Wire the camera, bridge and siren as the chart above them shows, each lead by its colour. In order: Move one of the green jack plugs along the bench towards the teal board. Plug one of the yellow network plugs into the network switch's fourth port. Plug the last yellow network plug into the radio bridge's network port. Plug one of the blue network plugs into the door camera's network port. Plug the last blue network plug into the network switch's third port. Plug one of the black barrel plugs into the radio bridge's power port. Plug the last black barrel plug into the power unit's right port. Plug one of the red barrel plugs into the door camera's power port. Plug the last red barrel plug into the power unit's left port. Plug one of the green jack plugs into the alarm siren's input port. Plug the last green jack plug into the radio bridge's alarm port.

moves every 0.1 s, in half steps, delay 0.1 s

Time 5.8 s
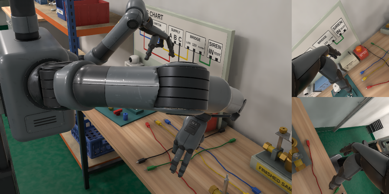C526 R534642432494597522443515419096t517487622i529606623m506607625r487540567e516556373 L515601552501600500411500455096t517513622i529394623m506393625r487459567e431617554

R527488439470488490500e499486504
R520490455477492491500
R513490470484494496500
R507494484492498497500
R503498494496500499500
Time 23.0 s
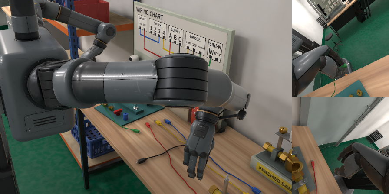C526 R540639418499600500451500413026t517525624i525568625m506568625r487540567e515552373 L431639588500600499579501561006t517464623i525442625m506441624r486457556e381555571

L472580551501510499500e523522511
L469582548503510500500e527526513
L470582547504508501500
L473578544504506501500
L479572541504504501500
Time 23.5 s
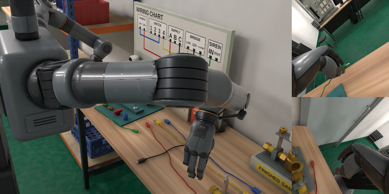C526 R540639418499600500451500413026t517525624i525568625m506568625r487540567e515552373 L423661602499600501584501554006t517464623i525442625m506441624r486457556e389562574

L486562531504502501500
L490554521504502501500
L494544511
L497534506
L501526501
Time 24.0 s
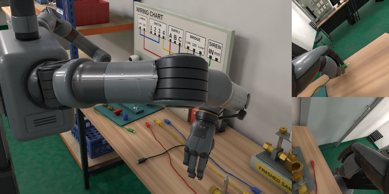C526 R540639418499600500451500413026t517525624i525568625m506568625r487540567e515552373 L419677609497600503585501552006t517464623i525442625m506441624r486457556e395571576

L503522500
L503514497
L501508499
hold
hold
